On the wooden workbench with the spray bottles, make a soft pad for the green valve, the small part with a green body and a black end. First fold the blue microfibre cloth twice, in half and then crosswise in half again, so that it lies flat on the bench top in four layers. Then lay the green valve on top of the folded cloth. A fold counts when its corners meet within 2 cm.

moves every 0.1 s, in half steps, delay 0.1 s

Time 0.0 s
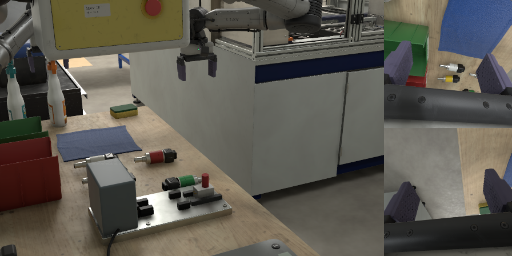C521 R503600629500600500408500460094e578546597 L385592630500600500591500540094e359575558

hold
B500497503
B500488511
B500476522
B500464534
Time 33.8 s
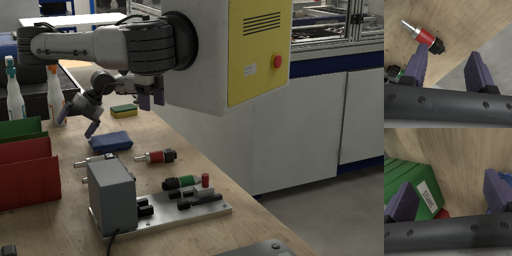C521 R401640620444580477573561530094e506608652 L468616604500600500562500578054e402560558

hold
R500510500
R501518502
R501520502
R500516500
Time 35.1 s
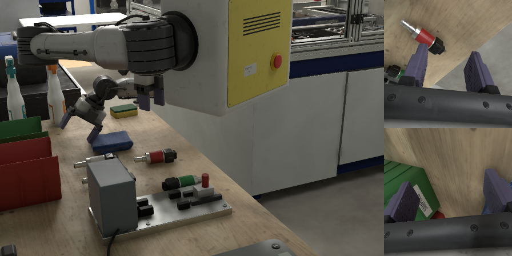C521 R402644621444580477574561530094e508610652 L468616604500600500562500578054e402560558

R504500502
hold
hold
hold
R500490500 L480500493500504503540
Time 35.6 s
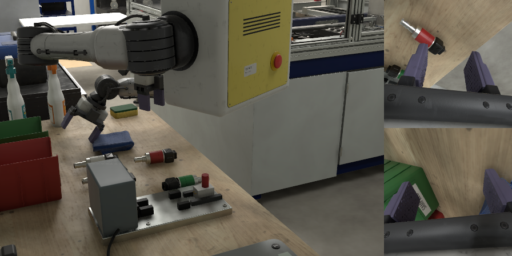C521 R403644621444580477574561530094e508610652 L468616604500600500562500578054e402560558

R500476500 L454500485498508507500
R497458500 L423500478496512511500
R504450502500500497500 L402502476492514513500
R530462513503500490500 L386504481490518517500
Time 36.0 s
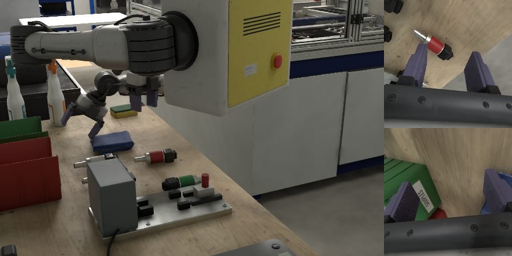C521 R404640621444580477574561530094e508608653 L460616602496600499566504575060e398558553

R560482523507500480500 L378508487489520518500
R591498534511500472500 L374514499489520518500
R608500541514498465500 L374522509487520520500e487482472
R623508548516498461500 L381530522487522520500e496488491
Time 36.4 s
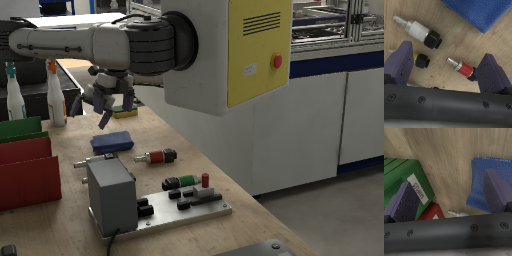C521 R414635625454587481580550533094e512605659 L435618599483598493574517565094e392554541

R627514550517500460500 L390536533486522518500e503500508
R629524548517500460500 L401546542486522518500e512512526
R622530543516500461500 L414552549486520518500e521518544
R605530536512498466500 L431558554485518516500
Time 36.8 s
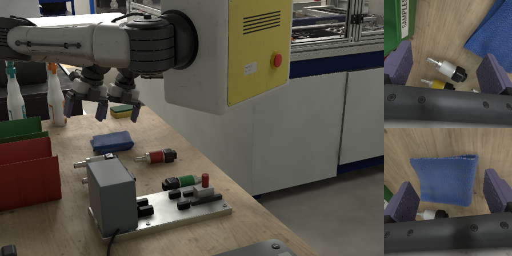C521 R440637635479597492590523537094e525600668 L412626605470594487580533550094e392553542

R584528532510498473500 L445558556486516515500
R557530522506500481500 L460552550490514513500
R534534512503500488500 L476544541492512509500
R515524504 L490526523
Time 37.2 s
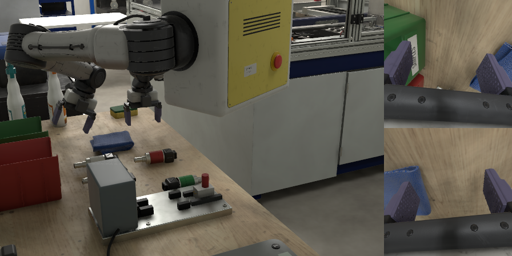C521 R457643641498600499592502538094e534599672 L400637615458589482581545537094e398560553

L499510508500502503500
hold
hold
L501500502
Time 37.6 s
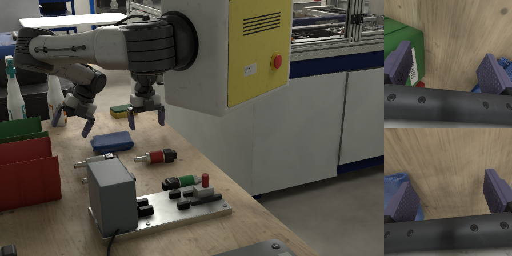C521 R459646642500600499592500539094e535600672 L398640618456588481581548534094e401562556

hold
R500508500 L501508502
R503524500503500500500 L502522503
R504536499 L504532502
R503536498 L507530502
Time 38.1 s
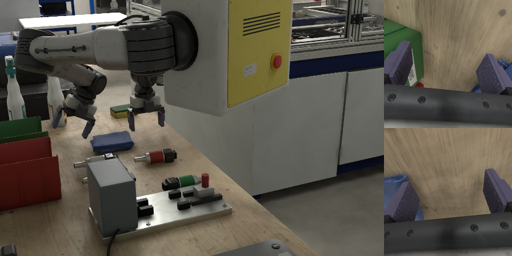C521 R459648642500600500592500539094e535601672 L398642618456588482581548534094e401564557

R499528498 L506522501
R497518500 L504516502
R494508499 L504508502
R493502498 L508502504
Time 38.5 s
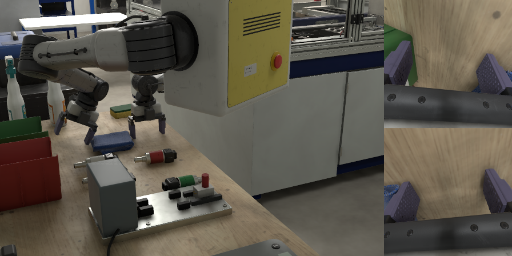C521 R460654642500600501592499539094e536603670 L399647619456588482581548534094e403567558

R492500499 L508500504
R493500498 L511500504
R496500498 L511500504e505494506
L512500506
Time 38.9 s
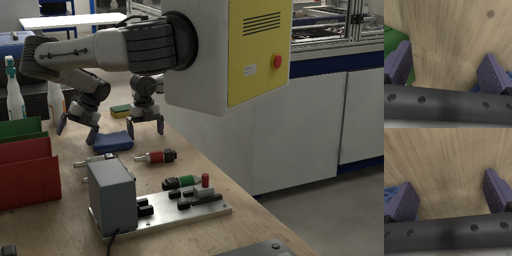C521 R458654641500600501592499539094e534603670 L401648619456588482581548534094e403568559

L509500506
L511500504
L508500501
L504500502
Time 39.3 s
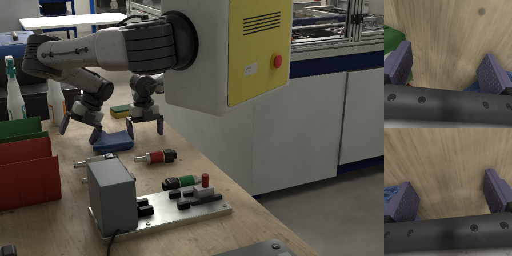C521 R458654641500600501592499539094e534603670 L403648621456588482581548534094e405567560

hold
hold
hold
L503496500499500506500
L504494499497500512500
